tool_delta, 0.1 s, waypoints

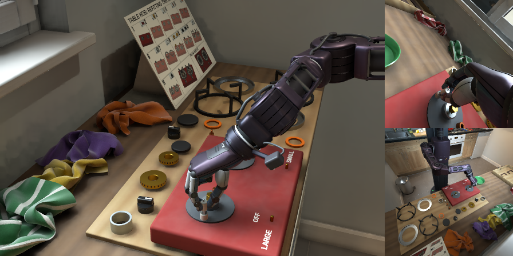R 23 492 607, -8 99 -5, -99 -9 -5, 3, tips 12 31 104, 20 48 105, 5 45 105, -9 36 47, -18 35 42. Base. Camera 586, 0 49 87, 100 0 0

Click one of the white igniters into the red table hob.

R500500500500500500497t501512496i499492498m499494497r500500500l500500500 B500501500
